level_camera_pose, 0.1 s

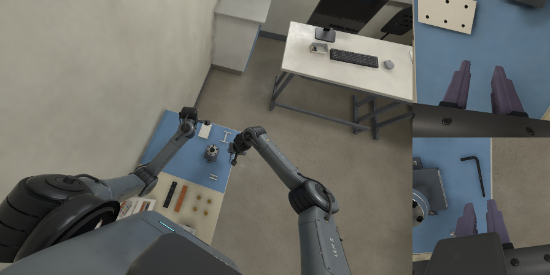R 171 827 188, 0 100 0, 98 0 -20, 18. L -80 788 318, 0 100 0, -27 0 -96, 30. Base. Camera 964, 0 94 33, 100 0 0
R543707297500600500598500480018 L480697330500600500473500404030 B500500500

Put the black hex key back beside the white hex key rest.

done
